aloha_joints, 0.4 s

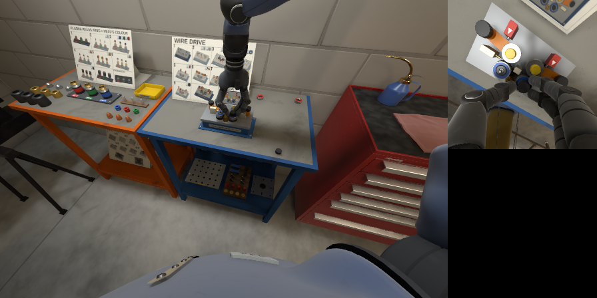R joints 129 24 -127 114 -59 25 -105, 688 -85 109, 0 0 -100, 19 -98 0, 22, tips 0 -23 176, 15 22 178, -15 22 178. Torso joints 604. Base. Camera 133 -10 535, 63 -4 -77, -7 -100 0
[2.259, 0.413, -2.208, 1.998, -1.023, 0.433, -1.826, 0.15, 0.000, -0.023, 0.176, 0.015, 0.022, 0.178, -0.015, 0.022, 0.178, 0.604, 0.000, 0.000, 0.000]

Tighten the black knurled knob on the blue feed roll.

[2.244, 0.418, -2.194, 1.997, -1.039, 0.424, -1.825, 0.00, 0.000, -0.016, 0.175, 0.015, 0.014, 0.177, -0.015, 0.017, 0.178, 0.606, 0.000, 0.000, 0.000]
